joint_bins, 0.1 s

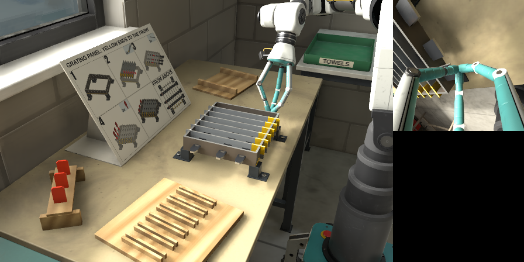R joints 80 54 -85 133 -94 62 44, 327 0 58, -2 50 -87, -84 -47 -25, 0, tips 0 -4 198, 5 2 200, -3 3 199. Torso joints 280. Base. Camera 76 1022 569, 38 -78 -49, -90 -44 0

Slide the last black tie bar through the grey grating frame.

129 128 128 128 129 130 128 47 128 128 128 128 128 128 128 128 128 128 128 128 128
